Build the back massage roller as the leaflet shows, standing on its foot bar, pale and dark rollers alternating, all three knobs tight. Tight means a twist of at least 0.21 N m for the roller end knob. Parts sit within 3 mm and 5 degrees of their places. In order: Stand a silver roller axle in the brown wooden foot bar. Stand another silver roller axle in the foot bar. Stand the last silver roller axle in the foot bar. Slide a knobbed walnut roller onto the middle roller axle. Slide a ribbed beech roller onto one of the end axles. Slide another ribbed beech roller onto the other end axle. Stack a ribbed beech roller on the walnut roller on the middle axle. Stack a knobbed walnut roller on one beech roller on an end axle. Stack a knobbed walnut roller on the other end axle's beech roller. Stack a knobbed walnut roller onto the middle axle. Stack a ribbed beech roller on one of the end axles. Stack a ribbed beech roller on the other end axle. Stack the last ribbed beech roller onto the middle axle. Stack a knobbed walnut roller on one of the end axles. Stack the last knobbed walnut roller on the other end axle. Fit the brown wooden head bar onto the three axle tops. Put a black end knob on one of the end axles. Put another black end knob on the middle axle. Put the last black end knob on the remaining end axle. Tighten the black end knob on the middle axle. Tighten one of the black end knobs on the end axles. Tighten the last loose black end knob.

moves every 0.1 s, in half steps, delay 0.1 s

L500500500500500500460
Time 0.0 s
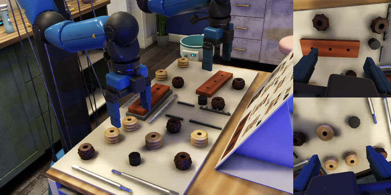C530 R481610420500600499428500431094e424564475 L550610491500600500428500431094e497566549

L494502499502504499460
L488506496503508500460
L477510492508516501460
L469516488511526502460
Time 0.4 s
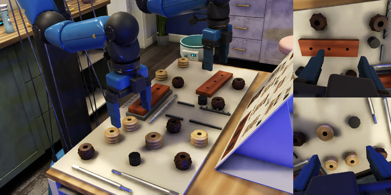C530 R481610420500600499428500431094e424564475 L548611490500600502425501434063e497566549

L463518482513532501465
L462520481514534500500
L463518482514534500500
L464516487513534501500
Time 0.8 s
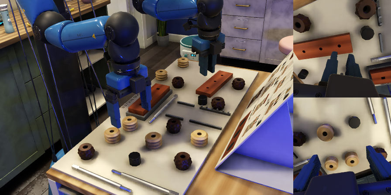C530 R481610420500600499428500431094e424564475 L540615487501599512411507455020e494566545

L463514489513534501500
L463514489513534501500
L465512488513536501500
L468510486514536502500
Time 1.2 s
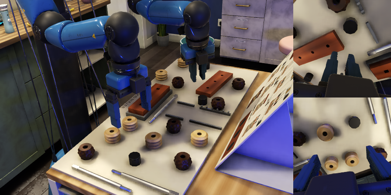C530 R481610420500600499428500431094e424564475 L533618484505598520403510477020e490565541

L468508486514536502500
L466508487513534501500
L465508488513534501500
L466508490514534502500
